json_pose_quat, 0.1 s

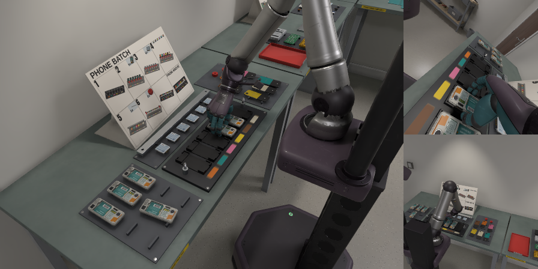R 383 59 14, 0 0 -100, 1 100 0, 49, tips 15 15 124, 24 78 125, 6 78 125, -10 40 63, -22 40 56. Camera 5 819 737, 39 -64 -67, -85 -52 0
{"arm": {"position": [0.383, 0.059, 0.014], "rotation": [0.000, -0.004, -1.000, 0.000], "gripper": 0.049, "thumb": [0.015, 0.015, 0.124], "index": [0.024, 0.078, 0.125], "middle": [0.006, 0.078, 0.125], "ring": [-0.010, 0.040, 0.063], "little": [-0.022, 0.040, 0.056]}}

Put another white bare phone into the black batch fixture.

{"arm": {"gripper": 0.048, "middle": [0.006, 0.079, 0.125], "ring": [-0.010, 0.041, 0.066], "little": [-0.021, 0.040, 0.059]}}
